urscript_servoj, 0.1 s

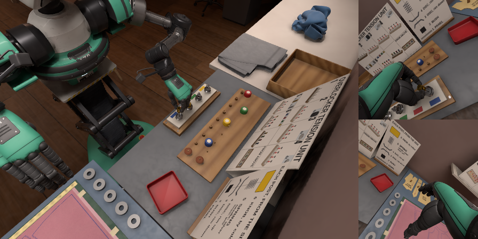R joints 89 75 -47 123 -100 94 -137, 452 -281 1122, 0 0 -100, 100 0 0, 96, tips 15 -12 123, 21 106 124, 4 106 125, -13 107 122, -28 104 102. L joints 54 50 -53 130 35 -91 62, 460 132 905, 0 0 -100, -100 0 0, 4, tips 16 -32 124, 16 -58 126, 7 -44 67, -10 -42 59, -21 -40 54. Torso joints 228. Base. Camera 793 -237 1525, -39 43 -81, 76 65 -3
servoj([1.5455, 1.3124, -0.8206, 2.1433, -1.7535, 1.6325, -2.3909]) # right
rq_move(0) # right
set_thumb([0.015, -0.012, 0.123]) # right
set_index([0.021, 0.106, 0.124]) # right
set_middle([0.004, 0.106, 0.125]) # right
set_ring([-0.013, 0.107, 0.122]) # right
set_little([-0.028, 0.104, 0.102]) # right
servoj([0.9347, 0.8749, -0.9184, 2.2750, 0.6133, -1.5842, 1.0863]) # left
rq_move(244) # left
set_thumb([0.016, -0.032, 0.124]) # left
set_index([0.016, -0.058, 0.126]) # left
set_middle([0.007, -0.044, 0.067]) # left
set_ring([-0.010, -0.042, 0.059]) # left
set_little([-0.021, -0.040, 0.054]) # left
set_torso([0.228])
set_base([0.000, 0.000, 0.0000])

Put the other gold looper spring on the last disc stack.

servoj([0.9261, 0.8761, -0.9236, 2.2723, 0.6025, -1.5744, 1.0882]) # left
rq_move(255) # left
set_thumb([0.016, -0.037, 0.123]) # left
set_index([0.017, -0.053, 0.124]) # left
set_middle([0.006, -0.044, 0.067]) # left
